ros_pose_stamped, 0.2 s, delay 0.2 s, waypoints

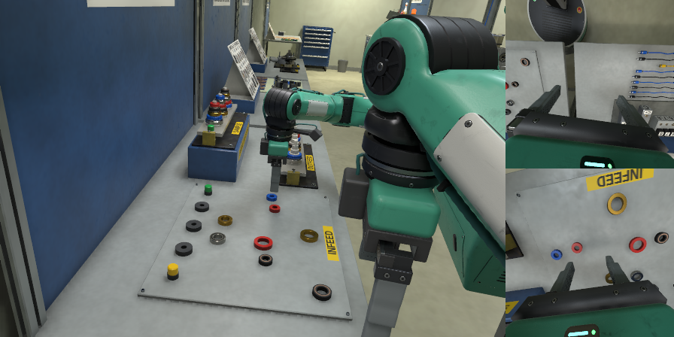R 508 -194 109, 0 -1 -100, -15 99 -1, 62. L 319 388 293, 0 -1 -100, 0 100 -1, 110. Camera 380 703 537, 19 -90 -40, -97 -24 7
right_pose: {position: {x: 0.5081, y: -0.1940, z: 0.1091}, orientation: {x: 0.077, y: -0.997, z: 0.004, w: 0.002}}
right_gripper: {position: 0.0618}
left_pose: {position: {x: 0.3195, y: 0.3880, z: 0.2929}, orientation: {x: 0.001, y: -1.000, z: 0.003, w: 0.000}}
left_gripper: {position: 0.1100}

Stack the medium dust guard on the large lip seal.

right_pose: {position: {x: 0.5047, y: -0.0947, z: 0.0828}, orientation: {x: 0.078, y: -0.997, z: 0.002, w: 0.000}}
left_pose: {position: {x: 0.3197, y: 0.3884, z: 0.2928}, orientation: {x: 0.000, y: -1.000, z: -0.001, w: 0.000}}
